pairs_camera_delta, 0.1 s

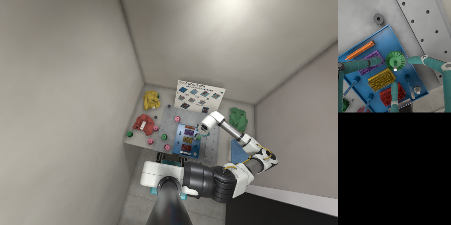R 254 188 1140, 1 40 92, 27 88 -38, 63, tips 0 -38 199, 33 19 199, -33 19 199. Base. Camera 2031, -1 -40 -92

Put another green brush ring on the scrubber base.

position x=-13 y=-8 z=-32 rotation rx=-0.5 ry=+2.2 rz=+5.1 grip=-1 thumb thumb_x=+0 thumb_y=+0 thumb_z=+0 index index_x=+0 index_y=+0 index_z=+0 middle middle_x=+0 middle_y=+0 middle_z=+0 | base forward=+0 left=+0 turn_left=+0.0
